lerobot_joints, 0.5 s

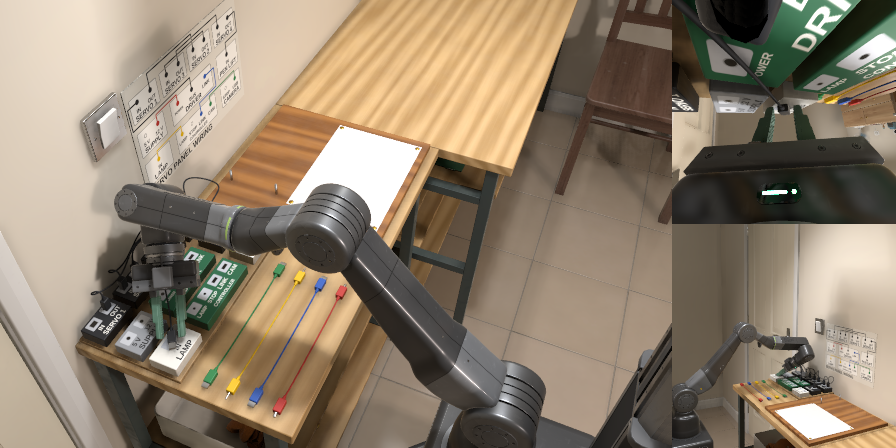R joints 0 53 43 44 108 66, 635 104 50, -39 65 -65, -86 -50 2, 27. Torso joints 251. Base. Camera 99 615 1045, 27 -63 -72, -91 -40 1
{"j1.pos": -0.5, "j2.pos": 53.1, "j3.pos": 43.2, "j4.pos": 43.8, "j5.pos": 108.3, "j6.pos": 65.8, "grip.pos": 24, "t1.pos": 251.0, "forward.pos": 0.0, "left.pos": 0.0, "turn_left.pos": 0.0}

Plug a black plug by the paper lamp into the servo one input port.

{"j1.pos": -0.5, "j2.pos": 53.1, "j3.pos": 43.1, "j4.pos": 43.8, "j5.pos": 108.4, "j6.pos": 65.8, "grip.pos": 0, "t1.pos": 251.0, "forward.pos": 0.0, "left.pos": 0.0, "turn_left.pos": 0.0}
